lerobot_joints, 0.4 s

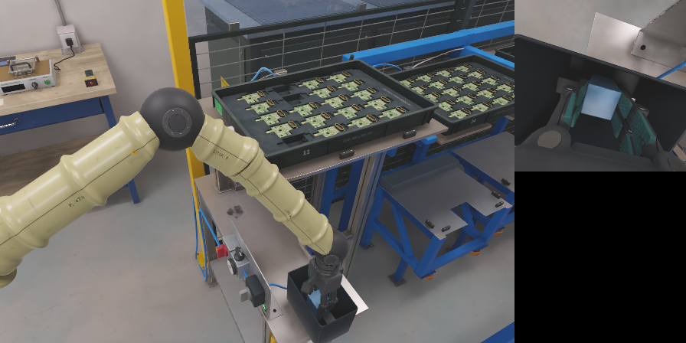R joints 120 30 -42 84 37 -40 -31, 558 -827 90, -1 -1 -100, 70 71 -1, 50. Torso joints 680. Camera -2 -836 1007, 72 25 -64, 33 -94 0
{"j1.pos": 119.7, "j2.pos": 30.5, "j3.pos": -42.3, "j4.pos": 84.1, "j5.pos": 37.3, "j6.pos": -39.9, "j7.pos": -31.4, "grip.pos": 44, "t1.pos": 679.9}

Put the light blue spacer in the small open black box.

{"j1.pos": 118.8, "j2.pos": 30.5, "j3.pos": -42.1, "j4.pos": 83.8, "j5.pos": 38.3, "j6.pos": -39.7, "j7.pos": -32.1, "grip.pos": 33, "t1.pos": 680.1}
